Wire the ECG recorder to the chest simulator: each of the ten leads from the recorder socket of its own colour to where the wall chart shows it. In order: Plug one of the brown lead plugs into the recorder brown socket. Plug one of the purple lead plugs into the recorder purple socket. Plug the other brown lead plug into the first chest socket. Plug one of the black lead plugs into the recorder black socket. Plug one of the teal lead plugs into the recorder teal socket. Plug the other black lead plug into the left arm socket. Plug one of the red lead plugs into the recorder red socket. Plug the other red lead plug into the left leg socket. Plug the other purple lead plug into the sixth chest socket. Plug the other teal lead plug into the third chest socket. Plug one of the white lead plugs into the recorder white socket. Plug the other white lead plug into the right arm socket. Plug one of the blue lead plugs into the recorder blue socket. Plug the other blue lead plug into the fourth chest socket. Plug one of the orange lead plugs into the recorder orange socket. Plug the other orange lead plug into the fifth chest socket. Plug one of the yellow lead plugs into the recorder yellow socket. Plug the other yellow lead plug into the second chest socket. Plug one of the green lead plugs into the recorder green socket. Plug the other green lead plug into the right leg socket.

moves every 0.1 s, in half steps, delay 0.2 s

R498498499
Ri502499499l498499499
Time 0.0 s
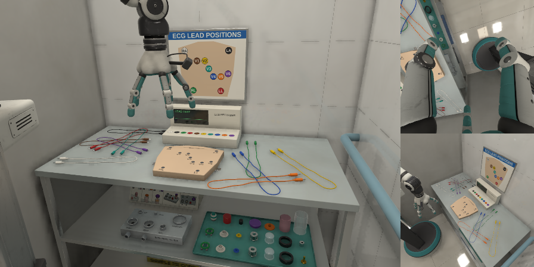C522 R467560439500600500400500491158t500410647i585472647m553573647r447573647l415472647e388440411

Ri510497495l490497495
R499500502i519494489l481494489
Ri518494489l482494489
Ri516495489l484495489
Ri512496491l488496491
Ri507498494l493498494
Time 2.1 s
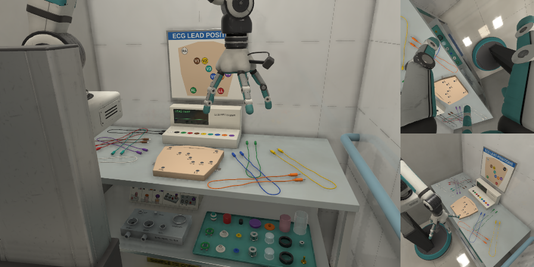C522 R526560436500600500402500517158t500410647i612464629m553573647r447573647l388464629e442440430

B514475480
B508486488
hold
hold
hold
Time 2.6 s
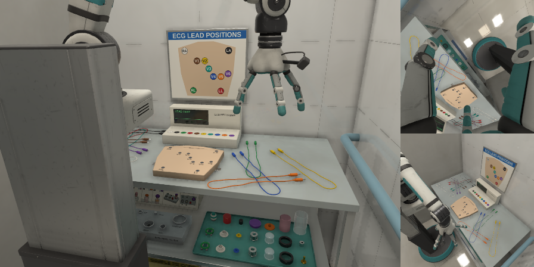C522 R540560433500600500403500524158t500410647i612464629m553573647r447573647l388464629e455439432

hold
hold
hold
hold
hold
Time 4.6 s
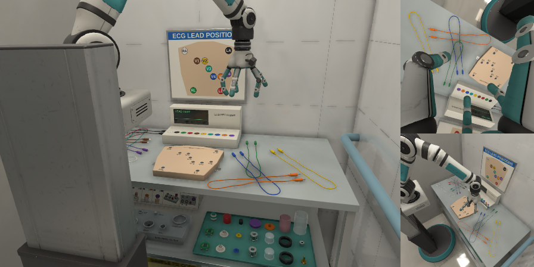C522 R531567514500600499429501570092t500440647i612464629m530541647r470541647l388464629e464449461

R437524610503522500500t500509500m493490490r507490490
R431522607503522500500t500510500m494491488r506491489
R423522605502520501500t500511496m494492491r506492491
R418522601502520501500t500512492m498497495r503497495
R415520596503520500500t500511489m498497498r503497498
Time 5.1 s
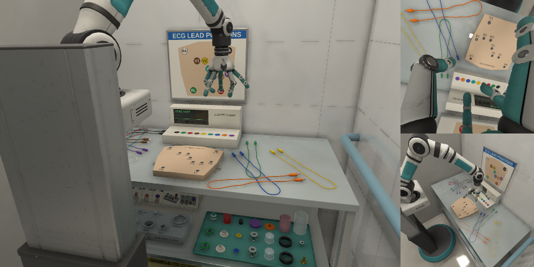C522 R514574544500600499444500583058t500454646i612464629m519526634r480527635l388464629e462455476

R410520586501520498500t500511489m498498499r502497499
R404524578500520500500t500509494m499500500r500499500
R401528576502520501500t500505500i500500501m497496498r502496498l500500501
R399530574502520501500t500496503m499499500r501499500
R401532566502518501500t500499498
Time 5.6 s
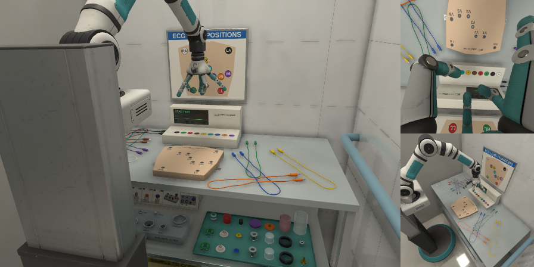C522 R489581567500600499461501592042t500470634i613463629m517524632r483523633l387463629e453462490

R404534557502518501500t500502497i499500500
R406532548503516500500t500504496i499500500m499498499r502498499
R408528545503516500500t500508495i497501502m496493496r505494496l503501503
R409528541502516501500t500501500i502499498m501500500r499500500l500500499
R409532535502514501500t500500501i502499498r498502501
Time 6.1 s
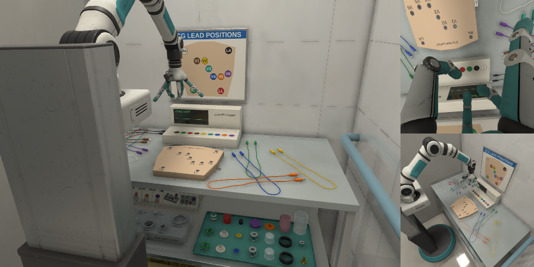C522 R463590583501600500477500597036t500472631i609465633m515521631r485521631l388464630e443470500

R412530535502514501500i502499498
R413526533502514501500i504499496l496499496
R414524532502514501500i504499496m500501501l496499496
R414522529502512501500i506498494
R417522526500512500500i506498494
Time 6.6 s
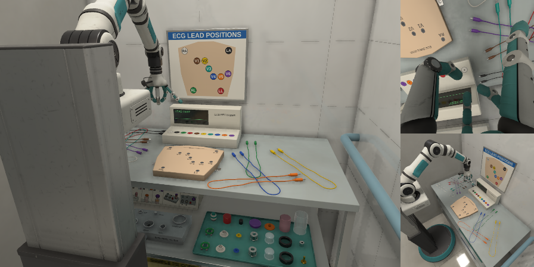C522 R438598593500600500490500600040t500472632i608465634m517522632r484522632l390465632e432479508

R418522525500512500500i506498494
R429518521502510501500i504499496
R446514517502508501500
R472506508502506501500i504499496
Ri504499496
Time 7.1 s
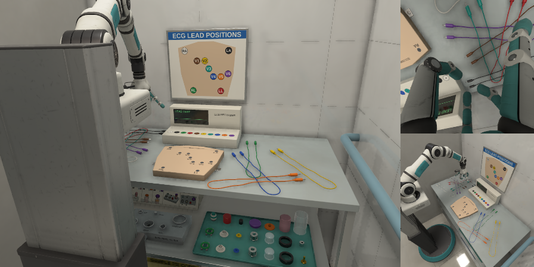C522 R418604600500600500500500600040t500472632i610464632m516523633r484522632l391465632e423487513

hold
R503498497
hold
hold
R501496496
R502496494
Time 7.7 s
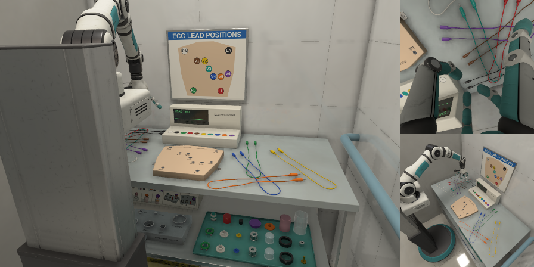C522 R417604600500600500501500600040t500472632i610464632m516523633r484522632l391465632e422488513

hold
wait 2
R503500497
R503510497e499516502
R503522497e499530502
R500536497e499542502
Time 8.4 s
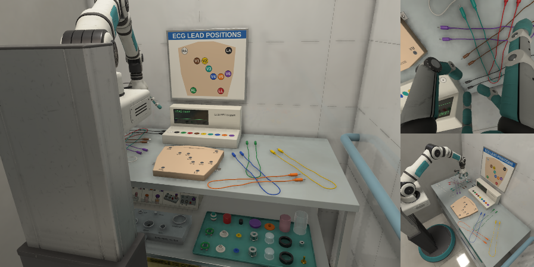C522 R417604600500600500501500600040t500472632i610464632m516523633r484522632l391465632e422488513

R501544498e499548504
R501546498e499550504
R503544497e500548503
R501542496e499546502
R501540496e499546502
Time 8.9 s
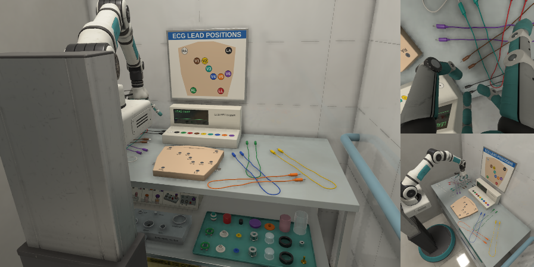C522 R417616600500600500501500600040t500472632i610464632m516523633r484522632l391465632e422500513

R501538496e499546502
R503542497e499548502
R501540498e499548502
R501540498e499548502
R500542497e499548502
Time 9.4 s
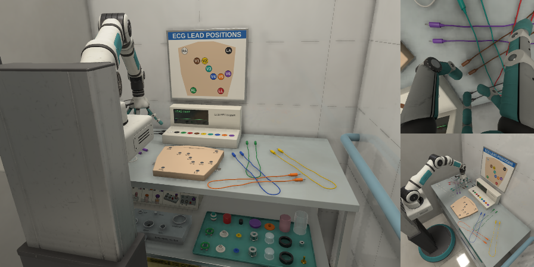C522 R417628600500600500501500600040t500472632i610464632m516523633r484522632l391465632e422511513

R501540496e499546502
R503538497e499546502
R501532498e500542500
R501522498e500534500
hold
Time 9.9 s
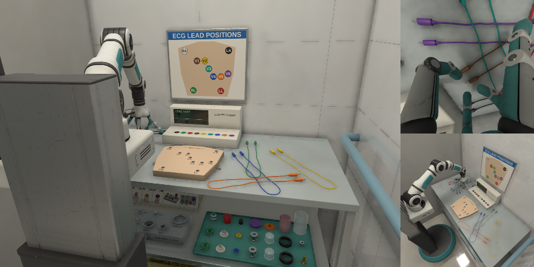C522 R417639600500600500501500600040t500472632i610464632m516523633r484522632l391465632e422523513

hold
hold
hold
hold
R504522498t500502500i503499497m499498500r501499500
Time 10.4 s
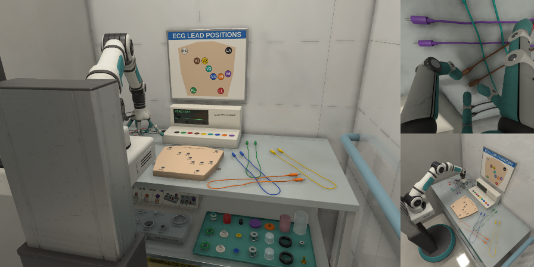C522 R417641600500600500501500600040t500472632i610464632m516523633r484522632l391465632e422524513

R507544498500502500500t500505500m497496500r503496500
R505550497m497496500
R504540498500502500500t500504500m497496500r503496500
R504530493t500504500m497496500r503496500
R506520490t500503498i502499498m498497498r502498498l497499497
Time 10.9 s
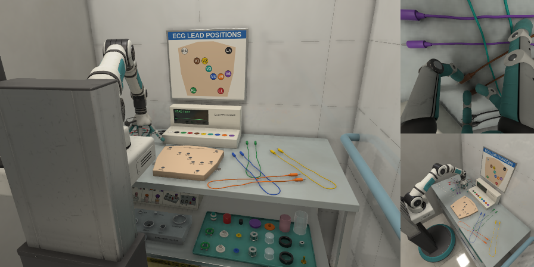C522 R418650600500600499503501600031t500477632i610464632m514519633r486519632l391465632e423531515

R506512490t500500501i503499497m499499500r501499500
R504508493t500500499m499499499r501499499
R501504496t500505497i501500499m497496497r503496498l499499499
Rt500506496i497501503m496494497r504495497l503501502
Ri494502505m497495497l506501505
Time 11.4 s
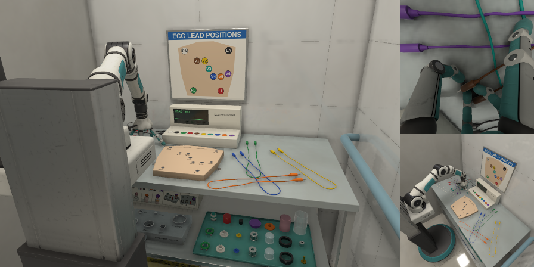C522 R419654599500600500503500600023t500480631i610464632m511515631r489516631l391465632e423531516

Rt500497503i502499498m502503502r498502502l498499498
Rt500497504i503499496m502502503r498502503l495498496
R500504497t500501504i503499497m499499503r500499503
R500504497i502499498m499498502
Rt500503501m498498501r502498501
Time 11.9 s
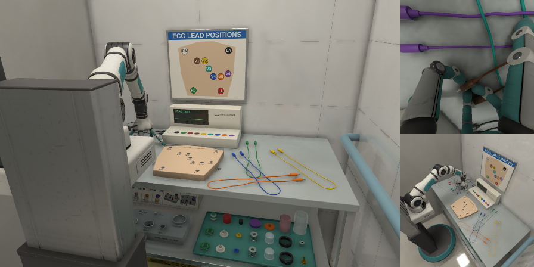C522 R419654599500600500503500600018t500483631i611464630m510513631r490513631l389464631e423532516

Rm498497501r502497501
Rt500501500m500499500r501500500
Rt500505497i496501504m497496497r503496497l504501504
Rt500510493i494502505m495493494r505493494l506502505
R501506496t500511492i494502505m494492493r506492493l506502505
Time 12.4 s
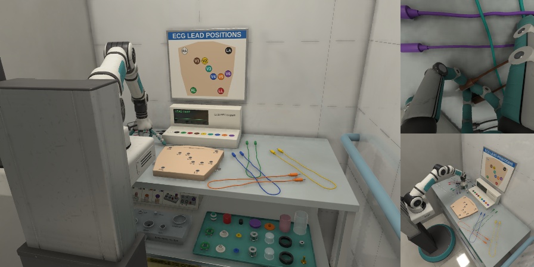C522 R419654599500600500503500600012t500485631i613463629m508511631r492511631l387463629e423532516

Ri494502505l506502505
Ri494502505l506502505
R501502496
R501490496l506502505
R503472497
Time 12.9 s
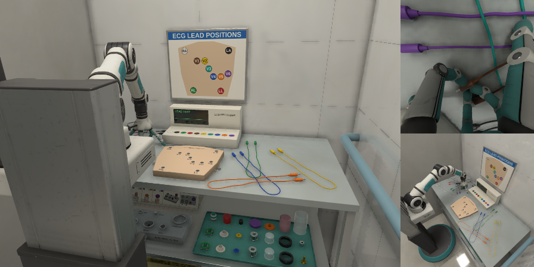C522 R419654598500600499503501600009t500487631i609465632m507510631r493511631l391465633e423532516

R503438497i494502505l506502505
R504406495i494502504l506502504
R505386507506502502500i494502504l506502504
R511384520509502508500i494502504l505501503
R525396545517504514500i494502504l506502503
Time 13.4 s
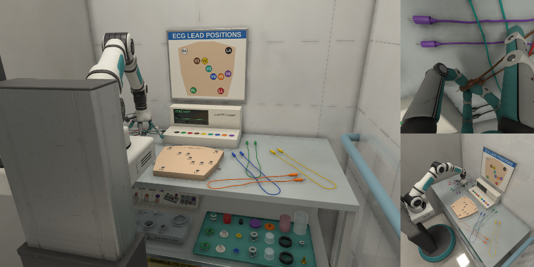C522 R419636599499600502503498600009t500487631i600468640m507510631r493511631l400468640e424520511

R539414565524508521500
R549434581530512523500l505502503
R553448588532512525500l505502503
R553460588533512523500
R554470581530514520500
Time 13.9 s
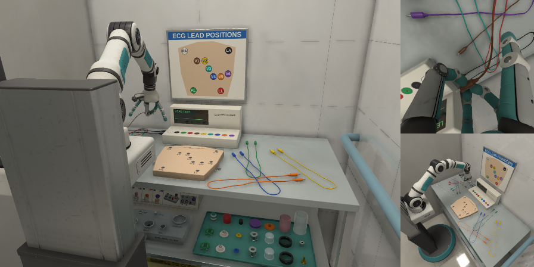C522 R429615618483596524513478597009t500487631i594470643m507510631r493511631l407470644e433516508

R550484559520510514500
R547496535512504508500
R529502515
R511500502
hold
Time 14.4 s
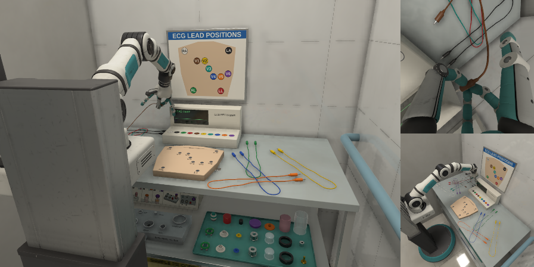C522 R440611633475588539522466591009t500487631i594470643m507510631r493511631l410471645e440524512

hold
hold
hold
hold
Ri504499497r498503504l496498497
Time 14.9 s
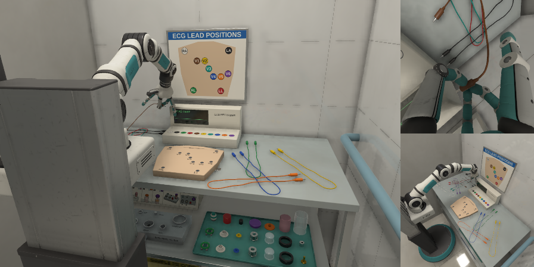C522 R440611633475588540522465591009t500487631i594470643m507510631r493511631l410471645e440524512

Rr497504499l494498496
Rr497503499l492497495
Rt500508494i505498496m496491494r494506505l491497494
Ri506498495r498499503l491497494
Rt500507495i506498495r502495501l492497494
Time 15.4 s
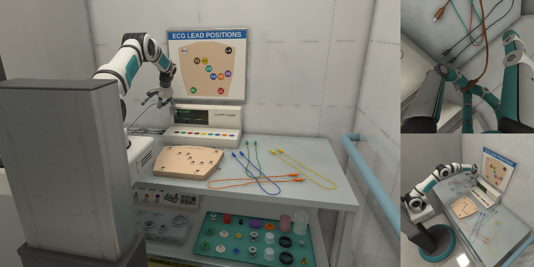C522 R440611633475588540522465591012t500489630i598468640m506512631r490515632l403469641e440524512

Ri507497494r503496501l492497494
Ri508497493m496490492r503498501l493497494
hold
Ri506498495r499501503l495499496
hold
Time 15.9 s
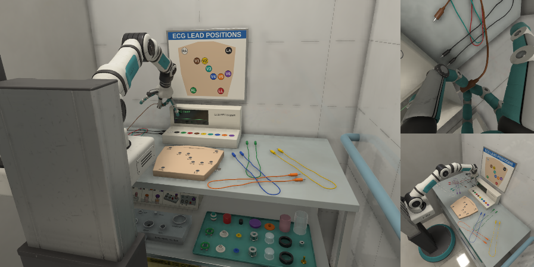C522 R440611633475588540522465591011t500489630i608465632m506512631r491514636l392464632e440524512

hold
R511502494r499502503
R521506491r499502503
R525506490498502499500
R520502489498502496500
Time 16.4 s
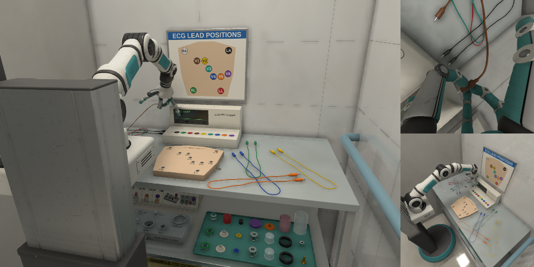C522 R442612632475588540522465591013t500489630i611464629m506512631r489516641l389464630e441524511

R513496490498504493500
R509490492498504490500r499500500
R505490494498504487500r497500501
R505490494496506486500
R507490492496506486500r499500500
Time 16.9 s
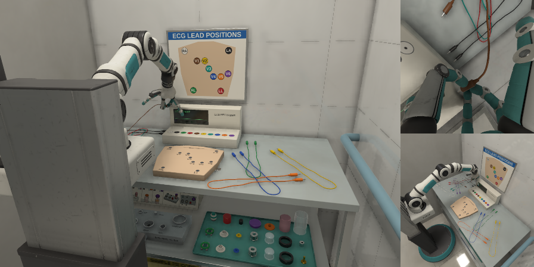C522 R445612631483591539523466591014t500489630i611464629m507511631r488517642l389464630e440522511

R508490494498504487500
R508490494496504489500r501500500
R511492494496506489500
R511492494498506487500
R511492494498504487500
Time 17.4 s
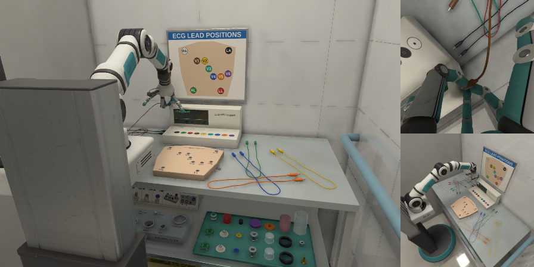C522 R447610630495593536523466591014t500489630i611464629m507511631r487517642l389464630e438520510

R511494494496504486500
R514494493496504486500
R514496493498504490500
R516496493498504493500
R514494493
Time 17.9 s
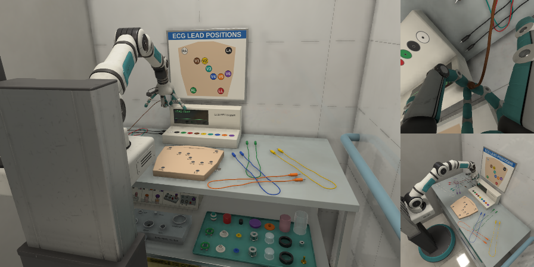C522 R450609629507594534523466591015t500489630i611464629m508511632r488517642l389464630e436520510

R508492488
R502484467
R506480444497500503500
R542492430489500506500
R580514429481500510500
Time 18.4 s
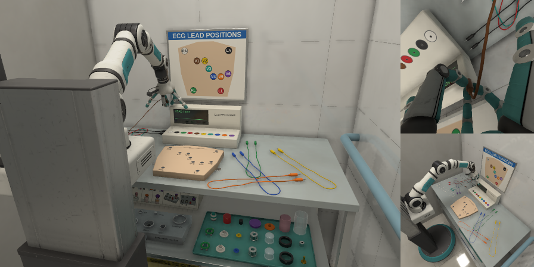C522 R452606622508594532523467591015t500489630i611464629m507512632r488517642l389464630e436513506

R603528430477500512500
R607530431475498513500
R607530431477498514500
R604532434478498513500
R588548444481500510500
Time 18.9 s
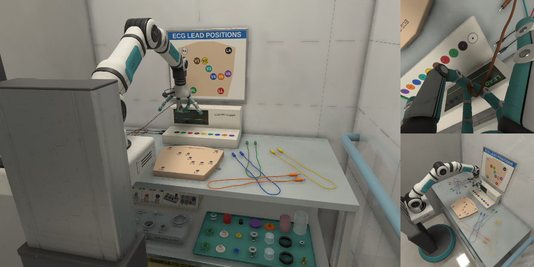C522 R477613604498599514525487596015t500489630i611464629m507512632r488517642l389464630e450514504

R566562457484500507500
R536566473
R515554486
R502530494500500500500
hold
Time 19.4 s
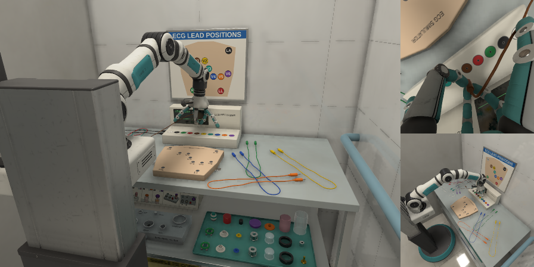C522 R492628594492600502525500597015t500489630i611464629m507512632r488517642l389464630e459525506

hold
R500498497
hold
R500502497502500501500
R500506497500500503500
R501510496500500506500
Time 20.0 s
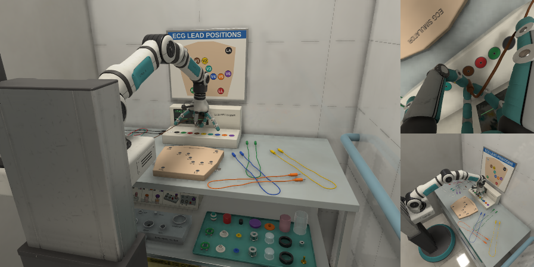C522 R492629594492600502525500597015t500489630i611464629m507512632r488517642l389464630e460526507

R501508496
R500504497
hold
hold
R500498497
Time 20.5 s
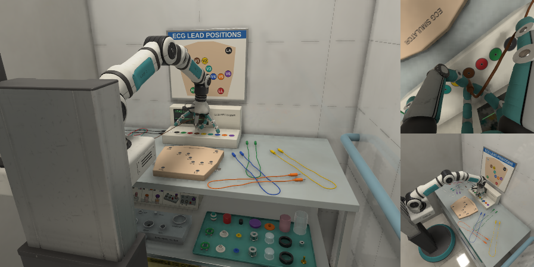C522 R492632594489599503525500597015t500489630i611464629m507512632r488517642l389464630e461527507

hold
R495500496
R491504498
R489506498
R489506498
R493504496
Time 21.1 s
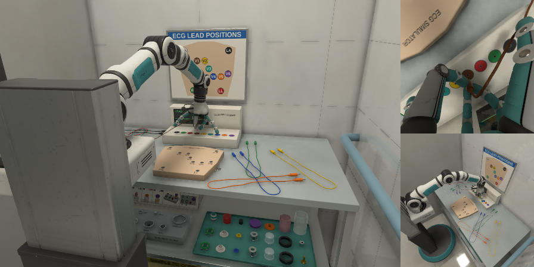C522 R490633594489599503525500597015t500489630i611464629m507512632r488517642l389464630e460527507

R497504497
R500504497
R500506497
R500506497
R500506497
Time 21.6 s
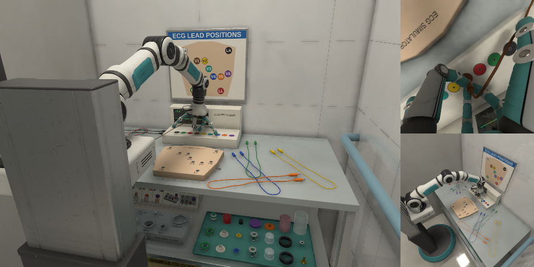C522 R489635594489599503525500597015t500489630i611464629m507512632r488517642l389464630e460528507

hold
hold
R503500497498500496500
R504502498498500490500
R504504498498500487500
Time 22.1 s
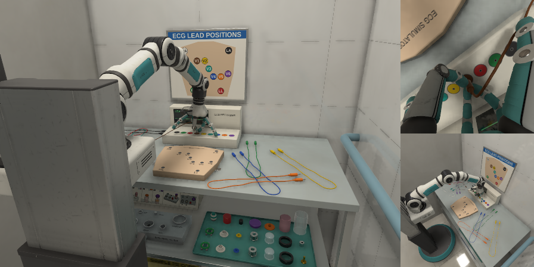C522 R489635594490599502525500597015t500489630i611464629m507512632r488517642l389464630e459528508

R504504498498500487500
R504506498498500490500
R504506498498500493500
hold
hold
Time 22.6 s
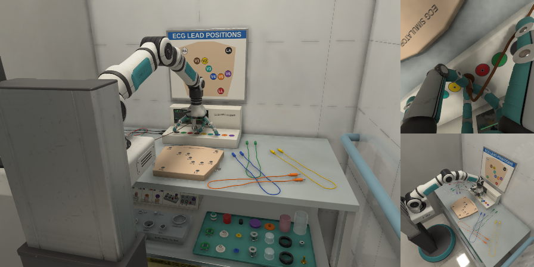C522 R490637594499600500525500597015t500489630i611464629m507512632r488517642l389464630e457528509

hold
Rt500495503i502500500m503500501r503496491l499499500
Rt500491504m504502501r502497491
Rt500490504i501500500m505503501
Rt500494502m504503501
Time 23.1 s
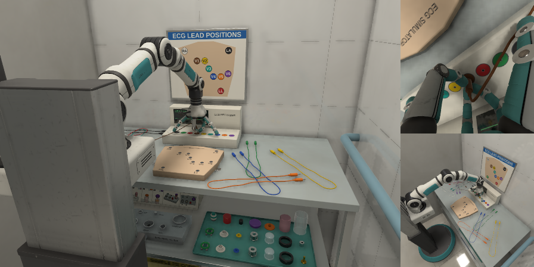C522 R490637594500600500525500597015t500485632i613463628m509512632r490514635l387463629e457528509

Rt500500499m501501500
Rt500502499
R498492499
R497480500t500501500m499500500
R497470500t500501500
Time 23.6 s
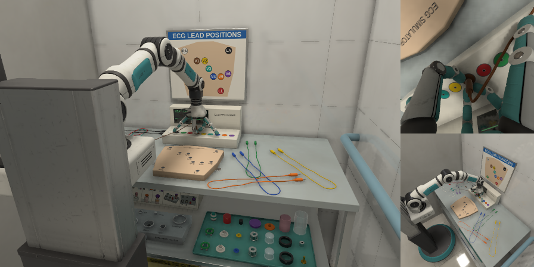C522 R490637594500600500525500597020t500481633i613463629m511515633r490514633l388463630e457528509

R497464500
R498470499
hold
R501496498
hold
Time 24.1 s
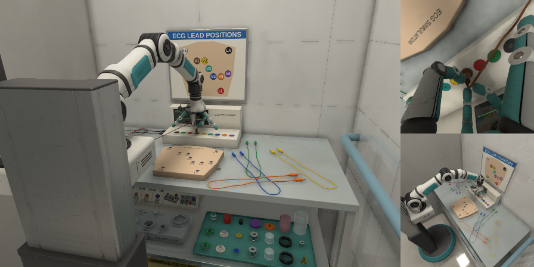C522 R490630594500600500525500597019t500482633i613464629m511515633r490514633l388463630e456525507

hold
Rt500503500m498497500r502497500
Rt500505500m497496500r503495500
R500498497t500505500m497496500
Rt500505500m497496500r503495499
Rt500505500m497496500r504495499
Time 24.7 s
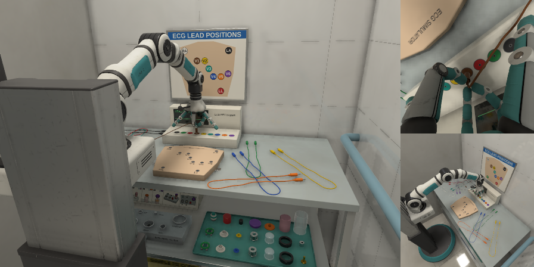C522 R490630594500600500525500597011t500487633i613464629m509512633r492511633l388463630e456525507

Rt500505500m497496500
Rt500505500m496495500r504495501
Rt500500499m499499499r504495501
Rt500506496i498500502m496495496r504496496l501500501
Rt500512490i495501504m492490490r507492490l504501503
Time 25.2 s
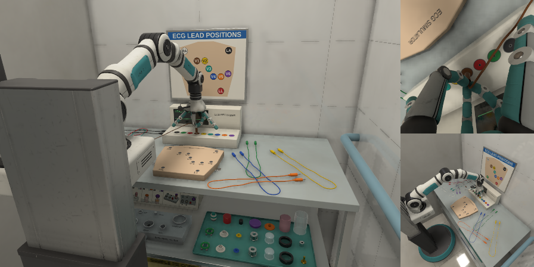C522 R490630594500600500525500597002t500491634i613464629m506508635r495505635l388463630e456525507

R500502497t500514489i494502505m492489490r507491489l506502505
R500506497t500513490i494502505m492490490r507491490l506502505
R500512497t500514488i494502505m492488489r508490488l506502505
R500520497t500515487i494502505m491487488r509489487l506502505
R500524497t500516486i494502505m491487487r509488486l506502505
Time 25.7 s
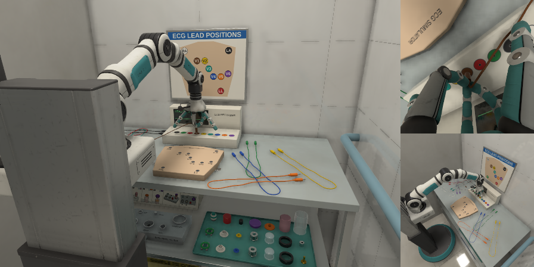C522 R490630594500600501525500597001t500492633i606465635m506508634r496505634l394465635e456525508

R500528497t500516487i494502504r509488487l506502504
R500530497i494502504l505502503
R498528496
R498532496i496501502l504502502
Rl505502503
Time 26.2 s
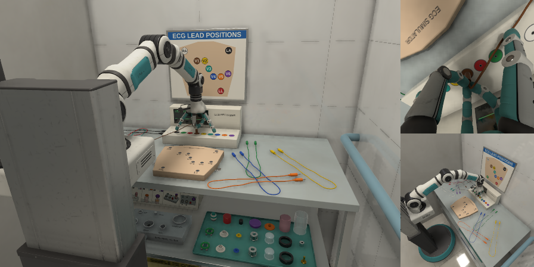C522 R490632594500600501525499597001t500492632i598468641m506509633r496506633l403468641e457527508

R498528496i497501502l505502503
R498520496i496501502l505501502
R498514496
R498506496i498501501l502501501
R497502497i498501501l502501501
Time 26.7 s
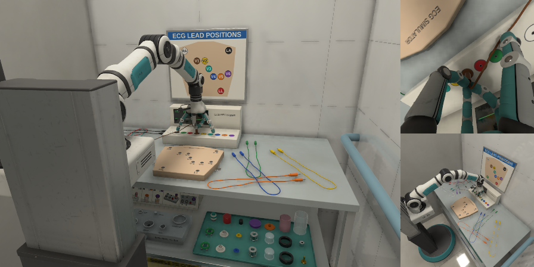C522 R490632594500600501525499597001t500492632i592470644m506509633r496506633l409470644e457526508

hold
hold
hold
R500498497
hold
hold
